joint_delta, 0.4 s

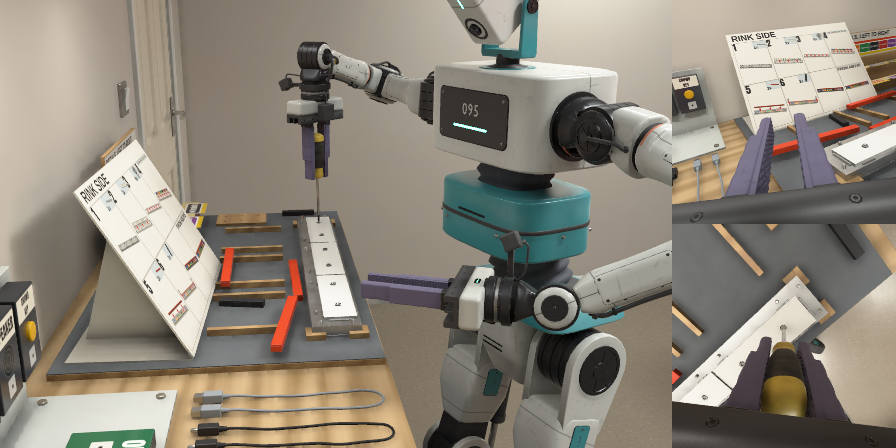R joints 94 100 -73 131 -77 106 104, 266 -413 155, 0 0 -100, -95 -31 0, 29. L joints -2 82 -34 119 -135 -27 17, 466 213 130, 69 -72 0, -72 -69 0, 24. Torso joints 399. Base. Camera 972 1128 531, -42 -86 -28, -90 44 -1

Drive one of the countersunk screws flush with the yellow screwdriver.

R532492466500494502022490 L506498492497499498499500 T502 B500500500
